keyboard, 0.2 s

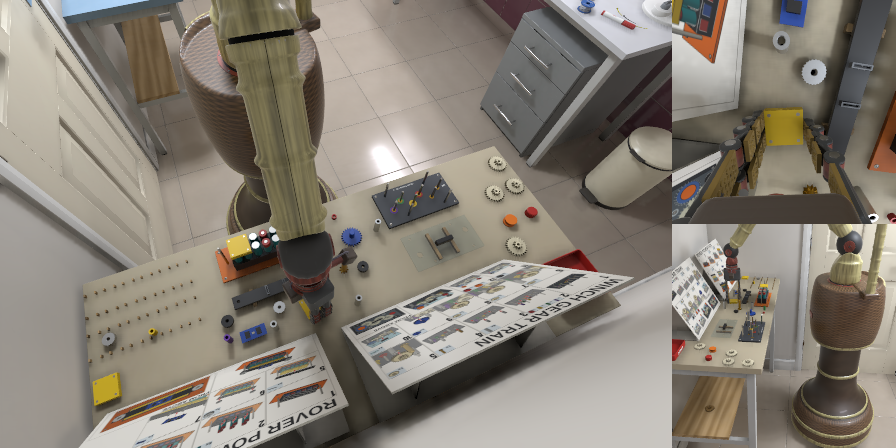R -36 752 213, 0 100 0, -55 0 84, 45. Base. Camera 774, 2 88 48, 100 -2 0

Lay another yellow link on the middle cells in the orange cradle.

> r6 x9
